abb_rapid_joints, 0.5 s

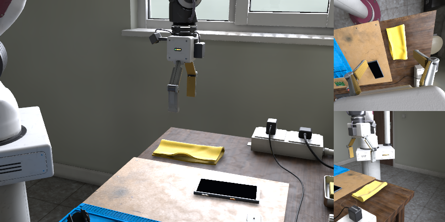R joints 5 25 108 0 47 38, 493 -45 916, 0 0 -100, 68 73 0, 144. Camera 93 -868 1189, 38 87 -31, 92 -39 0
MoveAbsJ [5.3,25.4,107.7,-0.2,47.0,37.6], vmax, fine, tool0;
g_MoveTo 143.5;

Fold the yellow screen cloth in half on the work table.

Stop;
